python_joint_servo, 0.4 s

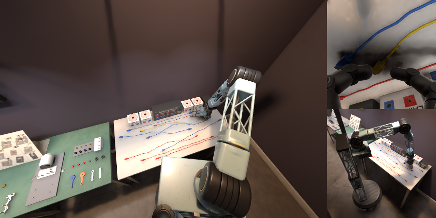R joints 18 70 6 94 -33 3 -66, 762 -153 924, 24 0 -97, 13 99 3, 29, tips 0 -27 158, 30 125 157, 0 25 160, -30 125 157. Torso joints 849. Base. Head 6 53. Camera 14 210 1992, 60 6 -80, 10 -100 0
arm.servo_j([0.317, 1.217, 0.105, 1.644, -0.573, 0.058, -1.155])
arm.gripper.move(0.029)
arm.move_thumb(0.000, -0.027, 0.158)
arm.move_index(0.030, 0.125, 0.157)
arm.move_middle(0.000, 0.025, 0.160)
arm.move_ring(-0.030, 0.125, 0.157)
torso.move(0.849)
base.move(0.000, 0.000, 0.000)
head.move(0.098, 0.921)

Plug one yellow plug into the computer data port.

arm.servo_j([0.311, 1.237, 0.100, 1.630, -0.574, 0.050, -1.153])
arm.move_thumb(0.000, -0.028, 0.158)
arm.move_middle(0.000, 0.024, 0.160)
